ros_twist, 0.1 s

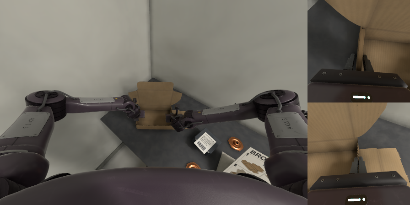R 517 -133 51, 71 0 -70, 0 -100 0, 2. L 519 116 20, 38 -1 -92, -1 -100 1, 26. Base. Head 0 53. Camera 123 0 713, 61 0 -80, 0 -100 0

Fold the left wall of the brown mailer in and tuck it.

right_twist: {linear: {x: 0.000, y: 0.000, z: 0.000}, angular: {x: 0.00, y: 0.00, z: 0.00}}
right_gripper: {position: 0.004}
left_twist: {linear: {x: 0.002, y: 0.003, z: -0.002}, angular: {x: 0.04, y: 0.00, z: -0.02}}
left_gripper: {position: 0.026}
cmd_vel: {linear: {x: 0.000, y: 0.000}, angular: {z: 0.00}}
head: {pan: 0.00, tilt: 0.00}
